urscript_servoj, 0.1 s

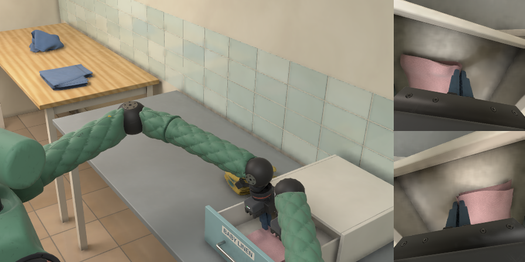R joints 94 54 -89 106 86 -84 -35, 804 -277 64, 20 5 -98, -98 4 -20, 3. L joints 101 12 -98 89 90 -79 -16, 809 -167 66, 19 -6 -98, 98 -4 20, 3. Torso joints 466. Base. Camera -100 -1030 1020, 53 72 -45, 81 -59 1
servoj([1.6487, 0.9364, -1.5549, 1.8519, 1.4973, -1.4711, -0.6138]) # right
rq_move(248) # right
servoj([1.7647, 0.2160, -1.7035, 1.5534, 1.5776, -1.3712, -0.2763]) # left
rq_move(248) # left
set_torso([0.466])
set_base([0.000, 0.000, 0.0000])

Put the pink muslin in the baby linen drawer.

servoj([1.6396, 0.9254, -1.5558, 1.8277, 1.4864, -1.4613, -0.6271]) # right
rq_move(255) # right
servoj([1.7557, 0.2118, -1.7080, 1.5355, 1.5600, -1.3602, -0.2874]) # left
rq_move(255) # left
set_base([0.000, 0.000, -0.0001])
